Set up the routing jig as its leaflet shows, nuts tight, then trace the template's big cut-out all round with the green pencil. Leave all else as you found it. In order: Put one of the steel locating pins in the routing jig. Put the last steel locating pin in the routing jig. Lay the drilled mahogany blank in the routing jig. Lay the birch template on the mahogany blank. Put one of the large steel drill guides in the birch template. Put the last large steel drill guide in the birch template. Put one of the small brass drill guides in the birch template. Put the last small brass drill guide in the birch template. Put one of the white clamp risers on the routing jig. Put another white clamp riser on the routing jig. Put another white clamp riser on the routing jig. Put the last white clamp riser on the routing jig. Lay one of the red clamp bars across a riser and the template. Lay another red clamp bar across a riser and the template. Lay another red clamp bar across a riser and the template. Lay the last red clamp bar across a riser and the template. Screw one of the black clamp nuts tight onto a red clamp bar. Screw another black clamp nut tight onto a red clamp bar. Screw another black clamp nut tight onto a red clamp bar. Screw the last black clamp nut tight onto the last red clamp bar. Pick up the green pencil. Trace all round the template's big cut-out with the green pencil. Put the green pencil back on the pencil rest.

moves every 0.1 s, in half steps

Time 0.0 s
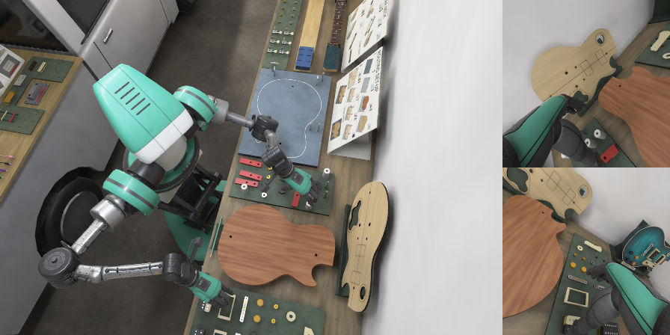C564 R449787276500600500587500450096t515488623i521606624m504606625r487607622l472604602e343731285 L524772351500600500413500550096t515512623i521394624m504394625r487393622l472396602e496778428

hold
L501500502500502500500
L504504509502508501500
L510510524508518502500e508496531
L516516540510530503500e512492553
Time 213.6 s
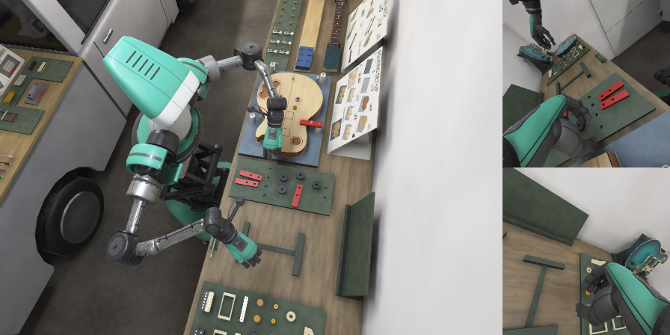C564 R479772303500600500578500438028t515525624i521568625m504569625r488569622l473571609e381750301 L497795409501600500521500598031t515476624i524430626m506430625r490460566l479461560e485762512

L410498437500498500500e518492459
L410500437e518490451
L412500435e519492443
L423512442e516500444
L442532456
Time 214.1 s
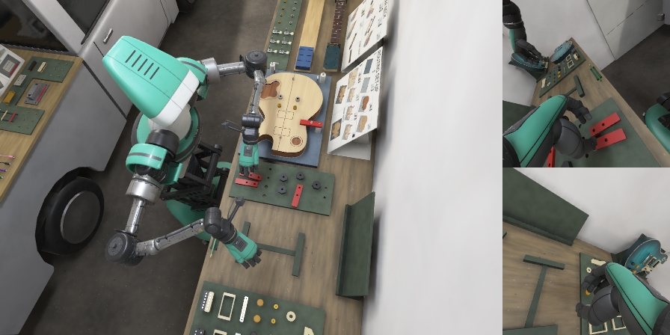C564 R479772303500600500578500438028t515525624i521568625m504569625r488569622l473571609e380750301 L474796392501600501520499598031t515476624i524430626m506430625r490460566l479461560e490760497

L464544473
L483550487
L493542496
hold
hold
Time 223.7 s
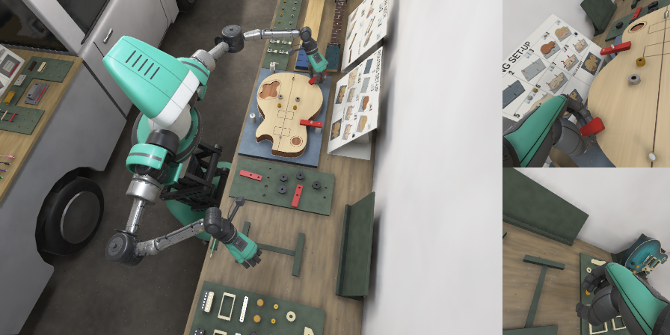C564 R479772303500600500578500438028t515525624i521568625m504569625r488569622l473571609e380750301 L558805513500600500441500580019t516472624i524438626m507438625r490457556l478458551e463759539

Lt500501500i500499500m500499500
Lt500501500m500499500
Lt500502500i500498500m500498500
Lt500502500i500498500m500497500
Lt500504500i500493500m500495500r500501501l500501501
Li500494500m500495500r500501502
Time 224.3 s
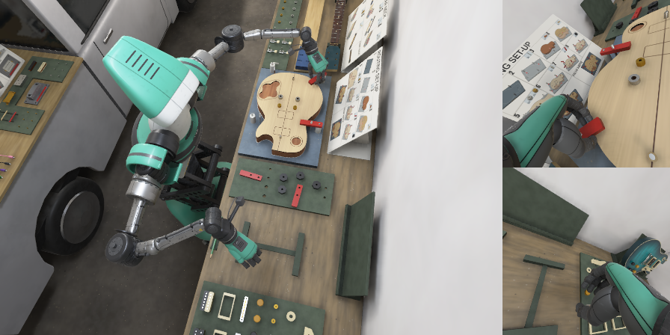C564 R479772303500600500578500438028t515525624i521568625m504569625r488569622l473571609e380750301 L558805513500600500441500580025t515475624i524435626m507434625r490457556l478458551e463759539

Lt500501500i500496500r500502506l500501504
Lr500501504l501501504
Lr500503504l501501506
Lr500501505
L499494498l500501504
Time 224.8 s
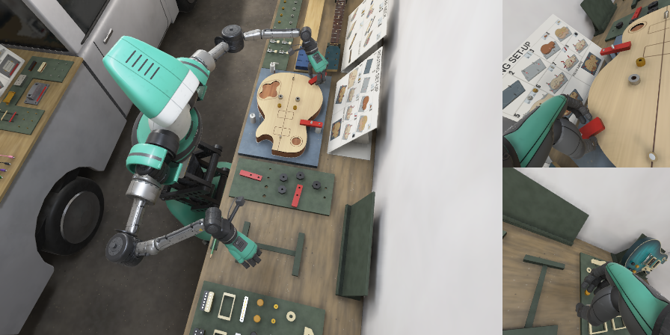C564 R479772303500600500578500438028t515525624i521568625m504569625r488569622l473571609e380750301 L558805513500600500441500580032t515477624i524430626m507430625r490460562l479461557e463759539

L496468493l500500502e497486503
L492440485500502500500r500500502e499478504
L479430465500508500500r500500501
L467438443500514500500
L458458421500520500500
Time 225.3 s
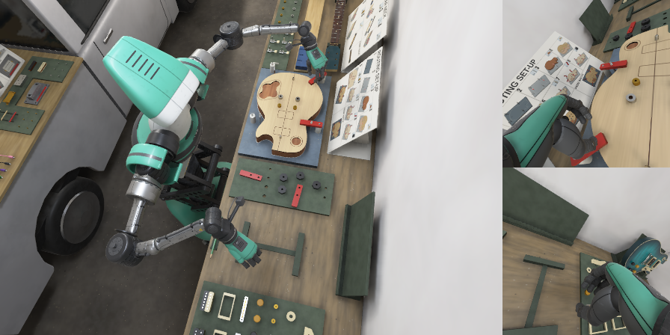C564 R479772303500600500578500438028t515525624i521568625m504569625r488569622l473571609e380750301 L554791505501600501445500584031t515477624i524430626m507430625r490460566l478461559e462755540

L451482411499522502500
L449496408499522502500
L452498407498522501500
L450498407498522501500
L449498408500522500500e510498493
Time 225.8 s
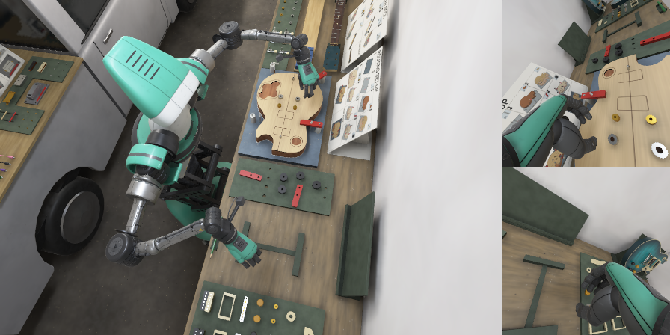C564 R479772303500600500578500438028t515525624i521568625m504569625r488569622l473571609e381750301 L540789480500600500464500593031t515477624i524430626m507430625r490460566l478461559e461756540

L451500409500522500500e516498488
L451500409498524501500e521502483
L451502409498524501500e524504480
L451502411500522500500
L449502410500522500500
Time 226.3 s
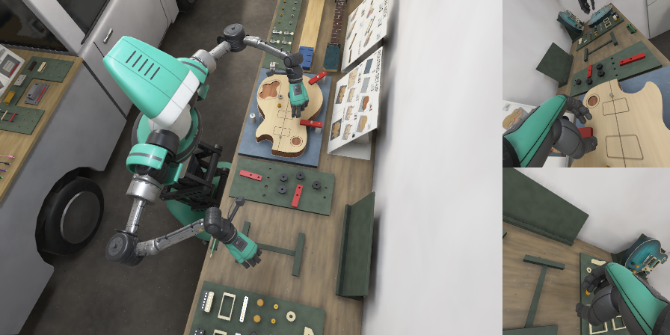C564 R479772303500600500578500438028t515525624i521568625m504569625r488569622l473571609e381750301 L527789455500600500485500599031t515477624i524430626m507430625r490460566l478461559e467756536

L449502410500522500500
L449500408498522499500
L451498409498522501500
L451498409499522502500e539500451
L449496408500522500500e541496443
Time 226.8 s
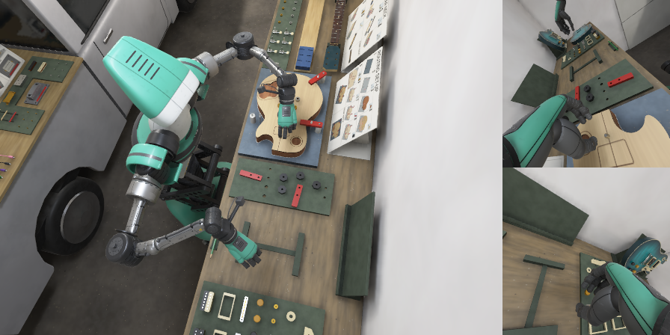C564 R479772303500600500578500438028t515525624i521568625m504569625r488569622l473571609e381750301 L513789430500600500506500600031t515477624i524430626m507430625r490460566l478461559e477758524

L450498407498522499500e539500438
L452500407498522499500e539504430
L454500408500522500500e536502425
L453500410500522500500e531504421
L460498422498518499500e522502431
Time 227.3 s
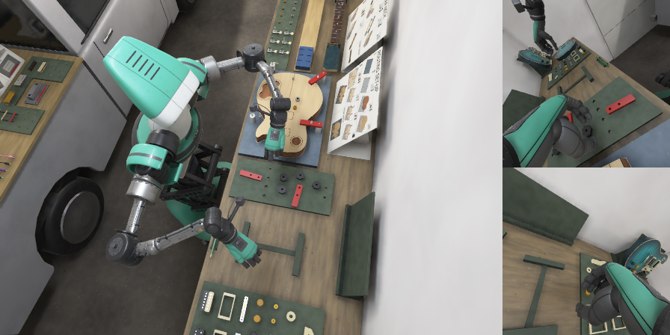C564 R479772303500600500578500438028t515525624i521568625m504569625r488569622l473571609e381750301 L502789406500600501525499597031t515477624i524430626m507430625r490460566l478461559e488758505

L467502441498514499500e515498448
L482502470
L496498493
hold
hold
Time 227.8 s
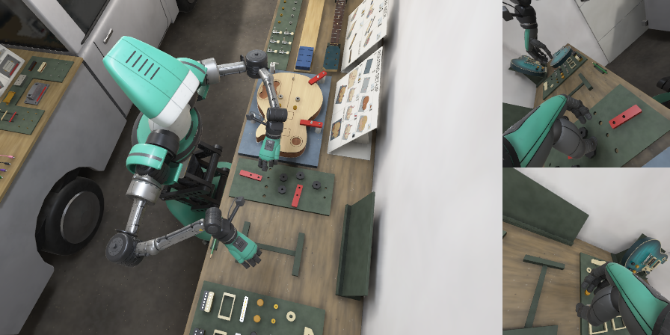C564 R479772303500600500578500438028t515525624i521568625m504569625r488569622l473571609e381750301 L496789396500600500533500594031t515477624i524430626m507430625r490460566l478461559e490758498

L500500500
hold
B496498500
B485494499
B473490499
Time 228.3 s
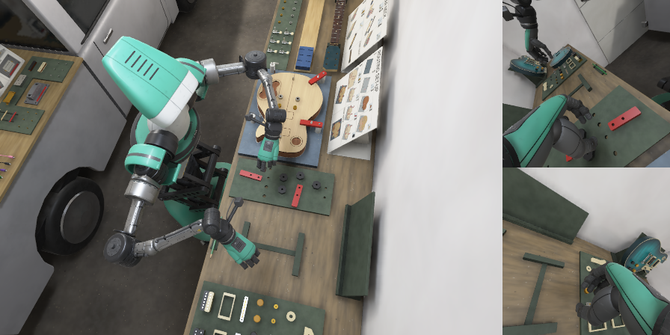C564 R476772302499600500578501438028t515525624i521568625m504569625r488569622l473571609e377750301 L493790395499600500533500594031t515477624i524430626m507430625r490460566l478461559e487758497

B468488499
B471489499
B482494499
hold
hold
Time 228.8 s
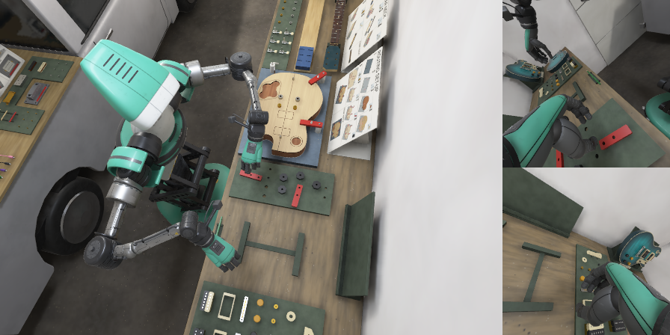C564 R463772300500600501578500437028t515525624i521568625m504569625r488569622l473571609e364750299 L480789393501600500533500594031t515477624i524430626m507430625r490460566l478461559e475758495

hold
hold
hold
hold
hold
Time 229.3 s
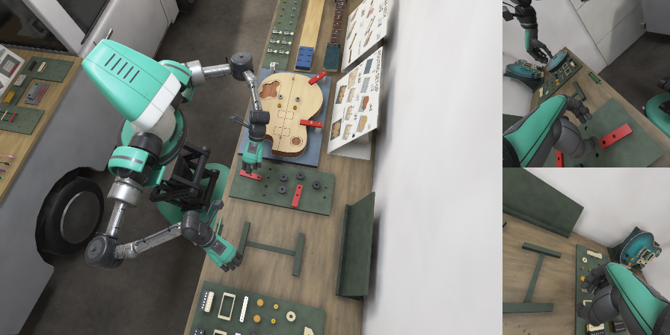C564 R463771300500600501578500437028t515525624i521568625m504569625r488569622l473571609e365750299 L480789393501600500533500594031t515477624i524430626m507430625r490460566l478461559e475758495

hold
hold
L498502499
L496520501
L495542503
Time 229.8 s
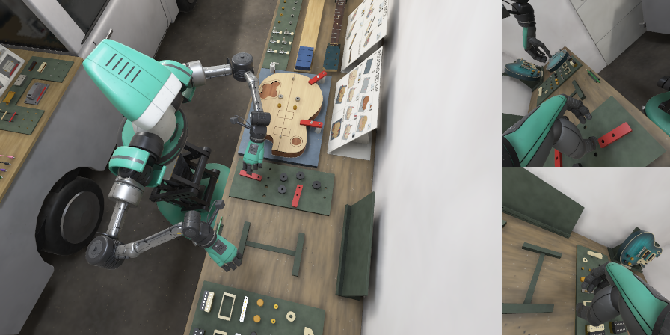C564 R464772300500600501578500438028t515525624i521568625m504569625r488569622l473571609e365750299 L480793394500600500533500594031t515477624i524430626m507430625r490460566l478461559e475759496

L499554504
L499556502
L498552501
L496546501
L496528501
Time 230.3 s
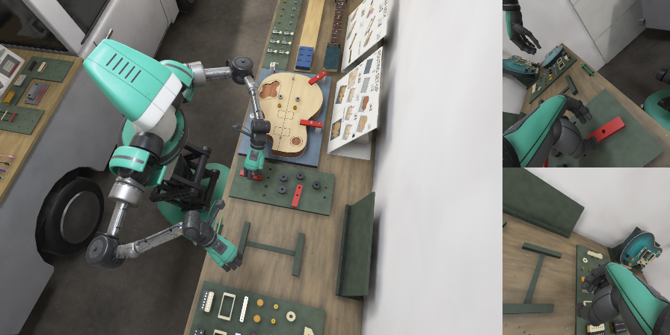C564 R464772300500600500578500438028t515525624i521568625m504569625r488569622l473571609e365750299 L480807394500600500533500594031t515477624i524430626m507430625r490460566l478461559e473766497

hold
hold
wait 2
L502520501
L501540502e497510503
L499546502500502500500
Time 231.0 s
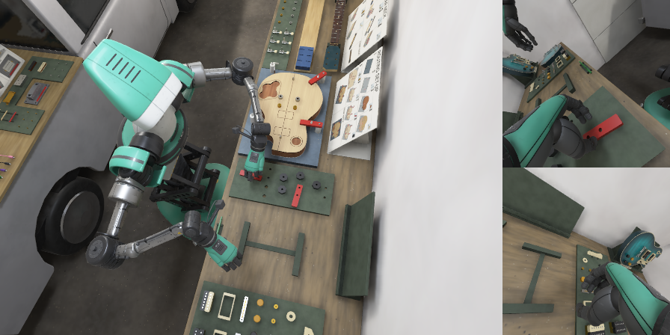C564 R464772300500600500578500438028t515525624i521568625m504569625r488569622l473571609e365750299 L480810394500600500533500594031t515477624i524430626m507430625r490460566l478461559e473768498

L501542502
L500534500
L500526500
L499514502
hold
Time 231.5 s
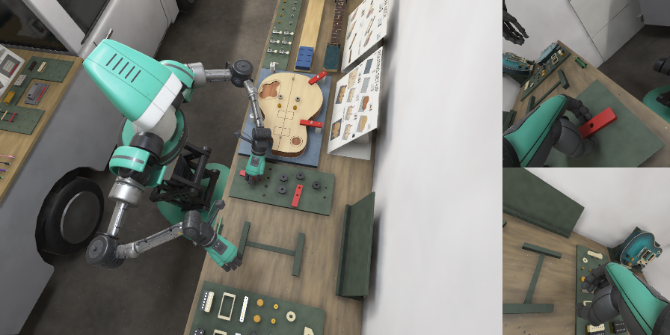C564 R464772300500600500578500438028t515525624i521568625m504569625r488569622l473571609e365750299 L480819394500600500534500594031t515477624i524430626m507430625r490460566l478461559e472771498

hold
hold
L499500498t500495500i500506500m500505500
L499502498
Lt500495500i500506500m500505500
Lt500495500i499507500m500505500
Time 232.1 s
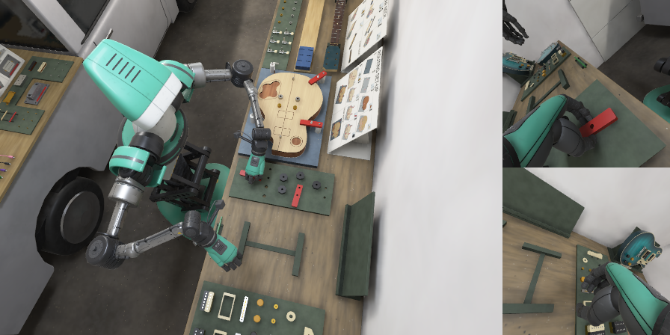C564 R464772301500600500578500438028t515525624i521568625m504569625r488569622l473571609e365750299 L480819394500600500534500594023t515473625i524435626m507435625r490460566l478461559e472771497

Lt500495500i499507500m500505500
Lt500499500i500501500m500502500
Lt500492498i499505498m499502499r500500499
Lt501485495i499507497m499505497r500500497l501500498
Lt501480494i498510497m499507497
Lm500507497r500500497l501500497
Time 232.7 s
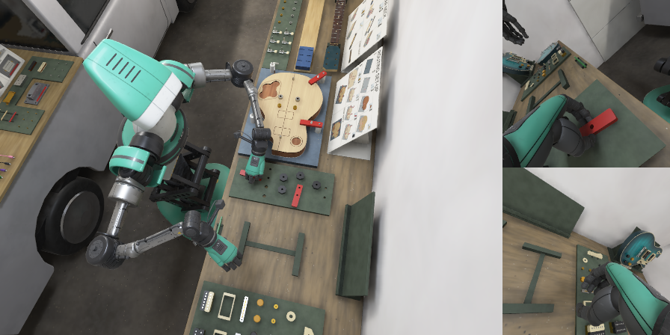C564 R464772301500600500578500438028t515525624i521568625m504569625r488569622l473571609e365750299 L480819394500600500534500594019t515471624i524437626m506437625r490460563l479461557e472771497

Li498511497m500508497r500500497
Lr500500497l500500498
Lr500500497l500500498
hold
L502500501i499510497r500499497l500499498
L500486500
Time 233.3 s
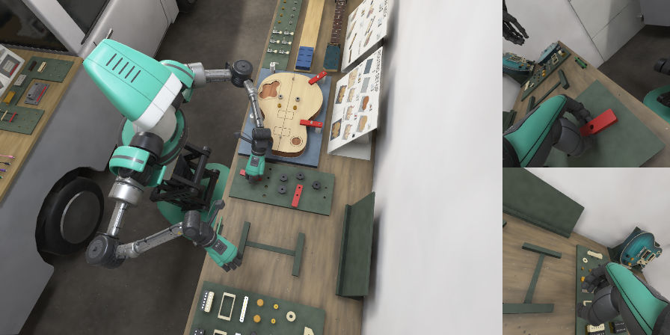C564 R464772301500600500578500438028t515525624i521568625m504569625r488569622l473571609e365750299 L480819394500600500534500594019t514471624i524438626m506437625r490460559l479460554e472771497

L500466500t503482495l500499498
L502436501
L503412503r499499499l500499498e508460500
L506402514500494500500e505452512
L511406532500486500500
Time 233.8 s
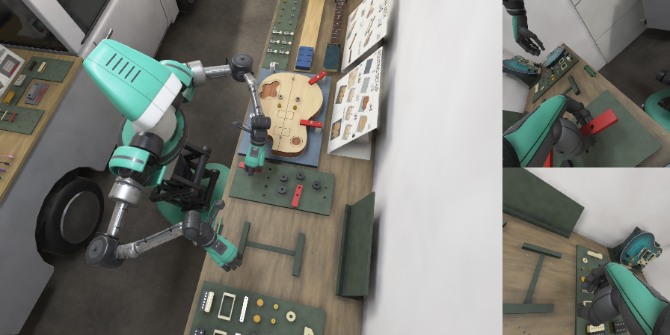C564 R464772300500600501578500438028t515525624i521568625m504569625r488569622l473571609e365750300 L481801395501600500532500595019t515471625i524438626m506437625r490459557l478459551e473763499

L521436556500476500500t502481494r500499499
L529470573500466500500
L533490582499462502500
L534496585501464502500
L533498582502464501500e459486571
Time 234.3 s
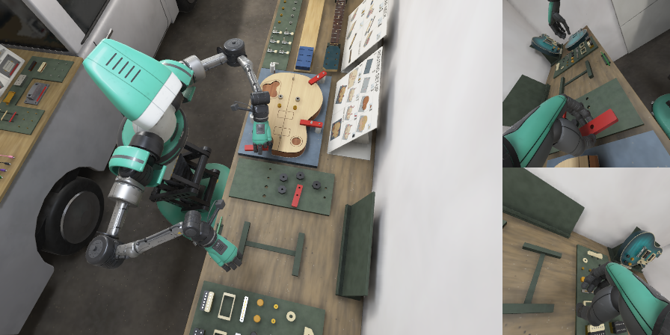C564 R464772301500600501578500438028t515525624i521568625m504569625r488569622l473571609e365750300 L488793415500600500503500600019t515471624i524438626m506437625r490458556l478458551e466759517

L533500580501462498500e453484568
L531502580502462501500
L531500582502464501500
L528502583500464500500
L526502582500462500500
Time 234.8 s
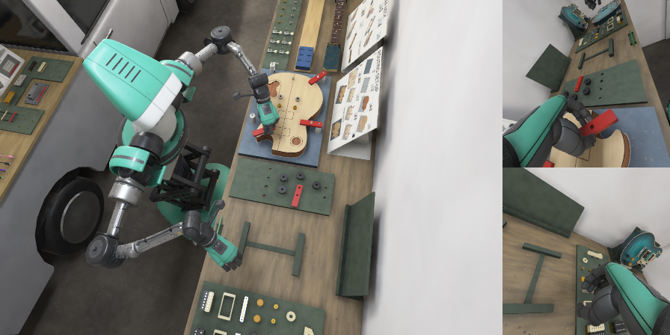C564 R464772301500600501578500438028t515525624i521568625m504569625r488569622l473571609e365750299 L498793440501600500464501593019t515471624i524438626m506437625r490458556l478458551e452756534

L526498584500462500500
L524496584502464501500
L522498583502464501500
L519500585500462500500
L519498585500462500500
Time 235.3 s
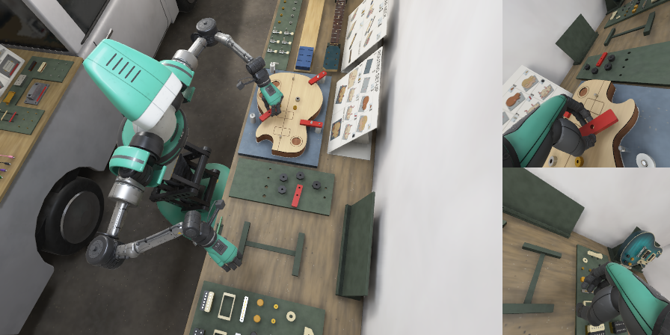C564 R464772301500600501578500438028t515525624i521568625m504569625r488569622l473571609e365750300 L504793463500600500433501575019t515471624i524438626m506437625r490458556l478458551e435753545

L517498584502464501500
L515498585502464501500
L513498585500462500500
L511498584500462500500
L509498586502464501500e455494512
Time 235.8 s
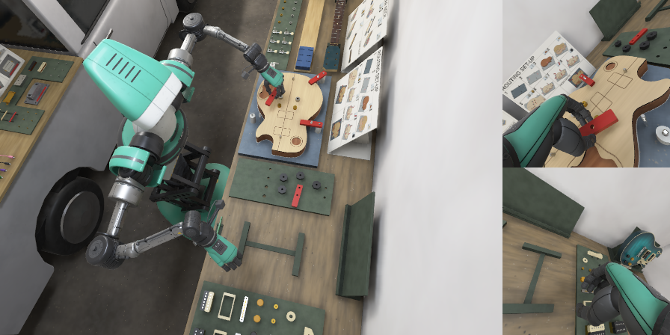C564 R464772301500600501578500438028t515525624i521568625m504569625r488569622l473571609e365750300 L507793484500600500413500550019t515471624i524438626m506437625r490458556l478458551e421750550

L506500587502464501500e455500510
L506500587500462500500e456498508
L504500588500462500500e459490505
L504500588502462501500
L504500588502464501500
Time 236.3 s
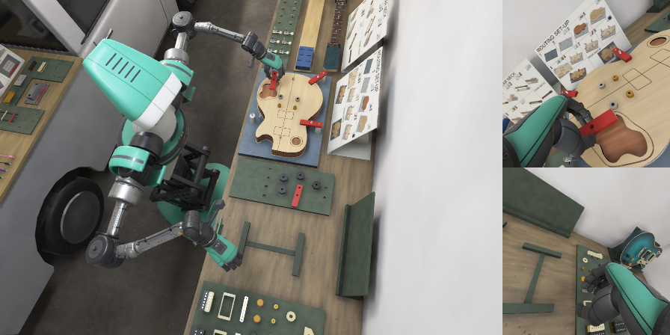C564 R464772301500600501578500438028t515525624i521568625m504569625r488569622l473571609e365750300 L508793511500600500401500513019t515471624i524438626m506437625r490458556l478458551e409748552

L504498588501464498500
L502500588500462500500
L502500586502462501500
L503504578502468501500
L502510565500472500500e492502500
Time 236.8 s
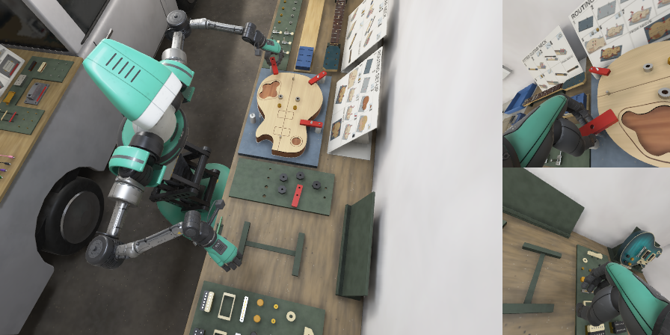C564 R464772301500600500578500438028t515525624i521568625m504569625r488569622l473571609e365750300 L509794534500600500402500480019t515471624i524438626m506437625r490458556l478458551e403746552

L502518538500484500500e496508501
L499522512e500506500
L499514502e500498500
hold
hold
hold
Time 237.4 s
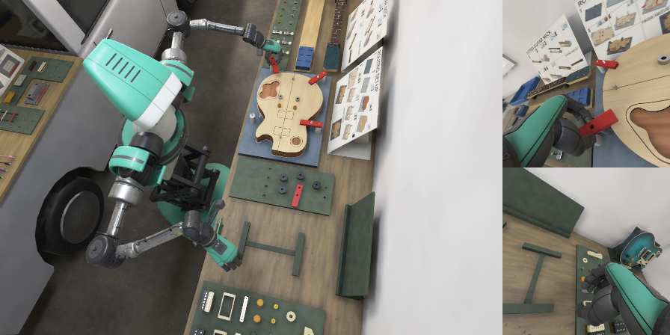C564 R464772301500600500578500438028t515525624i521568625m504569625r488569622l473571609e365750300 L509798537500600500403500476019t515471624i524438626m506437625r490458556l478458551e403747552

hold
L501502498500498500500
L502506499
L502508499
L502510499
L501510498
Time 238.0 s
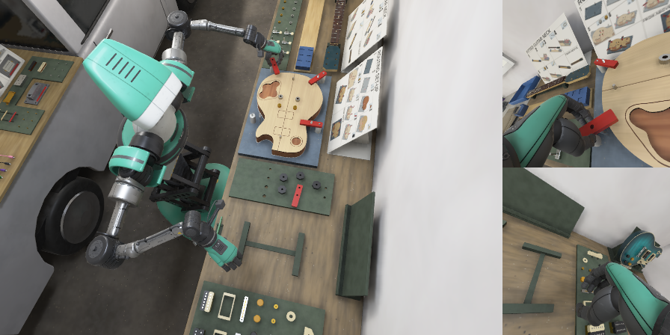C564 R464772301500600500578500438028t515525624i521568625m504569625r488569622l473571609e365750300 L510799537500600500403500475019t515471624i524438626m506437625r490458556l478458551e403747552

L498510499
L498510499
L500510500
L500508500
L501508498
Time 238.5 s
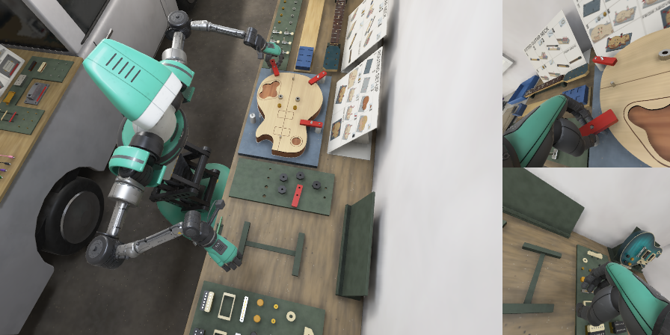C564 R464772301500600500578500438028t515525624i521568625m504569625r488569622l473571609e365750300 L509802537499600500403500475019t515471624i524438626m506437625r490458556l478458551e403747552

L501510498t503482495i498511496r500499499
L501510498
hold
hold
hold
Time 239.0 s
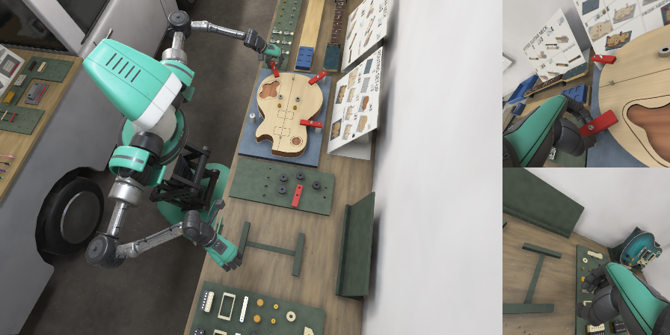C564 R464772301500600500578500438028t515525624i521568625m504569625r488569622l473571609e365750300 L509804537499600500403500475019t515472625i524438626m506437625r490457556l478458551e404747552

L500502500
L500504500
hold
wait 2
Lt502490498i499505499m500504499
Lt500501500i500501500m500501500
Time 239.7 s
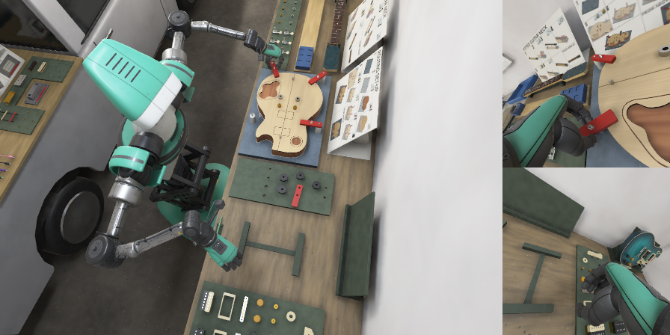C564 R464772301500600500578500438028t515525624i521568625m504569625r488569622l473571609e365750300 L509805537500600500403500475019t515472625i524438626m506437625r490457556l478458551e404747552

Li500499500m500499500
Lt500501500i500498500m500498500
Lt500501500i500497500m500497500
Lt500502500i500497500m500497500
Lt500504500i500494500m500495500r500501504l500501503
